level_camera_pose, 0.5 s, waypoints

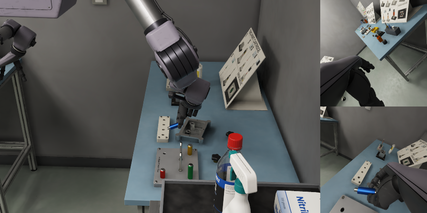R 71 771 1288, -23 97 -2, 8 3 100, 5, tips 14 31 124, 21 57 125, 5 44 63, -12 42 56, -28 39 51. L -668 741 1630, 2 100 -10, 99 -3 -14, 96, tips 15 12 123, 26 -105 124, 5 -106 125, -16 -106 122, -40 -102 103. Base. Camera 898, 0 48 88, 100 0 0
R518693572477597498508503600005t500500500i500500500m500500500r500500500l500500500 L333685658502600490599497486096t500500500i500500500m500500500r500500500l500500500 B500500500

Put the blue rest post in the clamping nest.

R519693574515599500512498599000t504520493i498480491l500501499 L333685657
